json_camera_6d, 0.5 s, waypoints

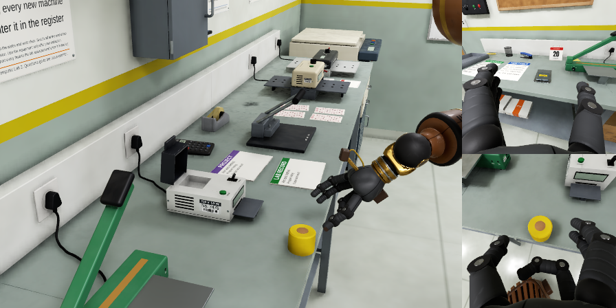R 219 131 1118, -74 60 30, 6 -39 92, 103, tips 0 -61 145, 23 59 147, 0 59 147, -23 -22 97. L 164 308 443, -99 2 10, 9 -30 95, 126, tips 0 76 145, 23 -74 147, 0 -74 147, -23 -74 147. Camera 657, 1 -92 -39
{"right": {"position": [0.219, 0.131, 1.118], "rotation": [-0.665, -0.701, -0.258, 0.056, -0.391, 0.919], "gripper": 0.103, "thumb": [0.000, -0.061, 0.145], "index": [0.023, 0.059, 0.147], "middle": [0.000, 0.059, 0.147], "ring": [-0.023, -0.022, 0.097]}, "left": {"position": [0.164, 0.308, 0.443], "rotation": [-0.052, -0.953, -0.299, 0.089, -0.303, 0.949], "gripper": 0.126, "thumb": [0.000, 0.076, 0.145], "index": [0.023, -0.074, 0.147], "middle": [0.000, -0.074, 0.147], "ring": [-0.023, -0.074, 0.147]}}

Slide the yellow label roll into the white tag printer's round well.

{"right": {"position": [0.175, 0.188, 1.148], "rotation": [-0.675, -0.709, -0.205, 0.116, -0.376, 0.919], "gripper": 0.103, "thumb": [0.000, -0.061, 0.145], "index": [0.023, 0.059, 0.147], "middle": [0.000, 0.059, 0.147], "ring": [-0.023, -0.022, 0.097]}, "left": {"position": [0.163, 0.308, 0.444], "rotation": [-0.052, -0.953, -0.299, 0.090, -0.302, 0.949], "gripper": 0.126, "thumb": [0.000, 0.076, 0.145], "index": [0.023, -0.074, 0.147], "middle": [0.000, -0.074, 0.147], "ring": [-0.023, -0.074, 0.147]}}
